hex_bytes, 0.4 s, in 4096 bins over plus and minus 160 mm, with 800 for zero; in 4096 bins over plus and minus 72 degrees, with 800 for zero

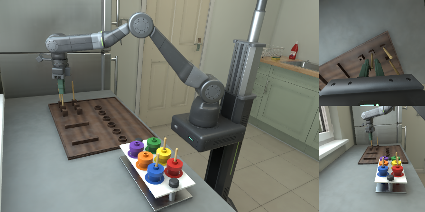R -423 408 1057, 0 100 0, -15 0 99, 16. Base. Camera 523, 4 39 92, 100 -9 0

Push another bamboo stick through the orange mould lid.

8038087C2800800800FFF800800800
